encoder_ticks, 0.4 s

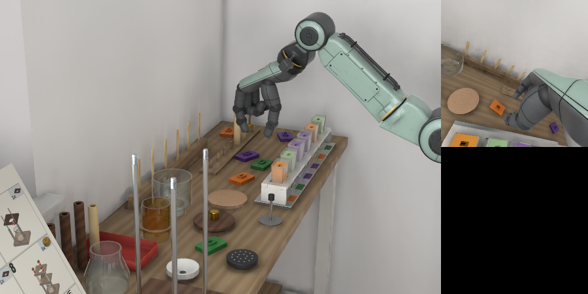R joints -49 6 123 -6 -93 11, 405 371 134, -3 2 -100, 81 59 -1, 25, tips 20 26 148, 20 87 150, 8 52 89, -13 49 80. Torso joints 653. Base. Camera -1054 955 681, 88 -30 -35, -32 -95 1
1494,2118,3450,1982,985,2174,25,20,26,148,20,87,150,8,52,89,-13,49,80,653,0,0,2048

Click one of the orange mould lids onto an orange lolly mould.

1466,2142,3402,1922,1003,2221,24,20,26,148,20,86,150,7,52,89,-13,48,79,653,0,0,2048
